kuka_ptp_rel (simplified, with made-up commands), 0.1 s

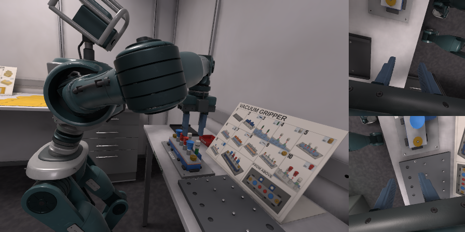R joints 118 63 -100 119 -72 97 -36, 375 -263 173, 0 1 -100, 100 2 0, 46. L joints 103 43 -81 121 -72 100 -9, 349 140 174, -1 1 -100, -100 0 1, 46. Torso joints 367. Base. Camera 149 -727 345, 31 92 -24, 95 -29 10

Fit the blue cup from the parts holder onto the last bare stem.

R: PTP_REL {A1 0.18, A2 2.87, A3 0.34, A4 0.62, A5 -0.46, A6 1.30, A7 -1.95}
L: PTP_REL {A1 -0.03, A2 0.07, A3 0.00, A4 0.00, A5 -0.02, A6 -0.01, A7 -0.08}
